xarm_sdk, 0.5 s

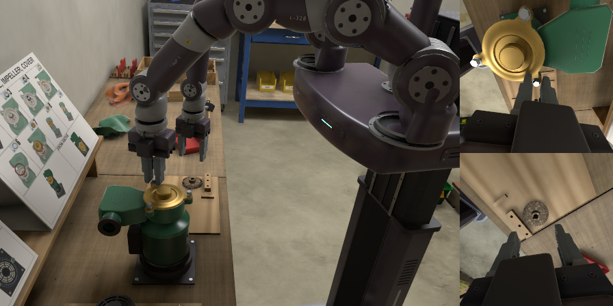R 371 -317 113, 0 0 -100, 83 -56 0, 60. L 502 -47 219, -1 0 -100, 87 -48 -1, 17. Base. Camera 531 716 732, -23 -83 -50, -97 23 6
right.set_servo_cartesian([371.0, -317.3, 113.5, 180.0, -0.3, 56.2])
right.set_gripper_position(542)
left.set_servo_cartesian([501.6, -46.9, 218.6, -179.3, 0.1, 61.0])
left.set_gripper_position(151)
base.move(0.0, 0.0, 0.0)

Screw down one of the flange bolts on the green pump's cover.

right.set_servo_cartesian([371.1, -317.3, 113.4, 179.9, -0.3, 56.2])
left.set_servo_cartesian([502.1, -47.4, 218.8, -179.6, 0.0, 114.3])
base.move(0.0, -0.1, 0.0)
